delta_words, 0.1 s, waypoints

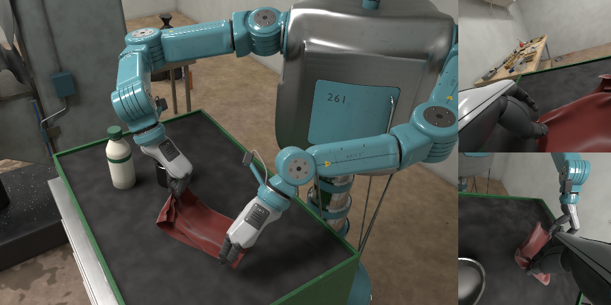R -121 621 678, -14 98 10, 81 17 -57, 0, tips 15 43 126, 17 57 127, 6 45 63. L 0 658 536, -33 94 12, 46 5 89, 19, tips 14 -21 125, 15 -67 126, 6 -43 74. Camera 687, 0 61 80, 100 0 0

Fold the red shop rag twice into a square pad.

R right 0 open 1t501518494i502482494m500500500 L right 37 up 39 away 3 tipnear 1 close 5t501495500i500500500m500500500
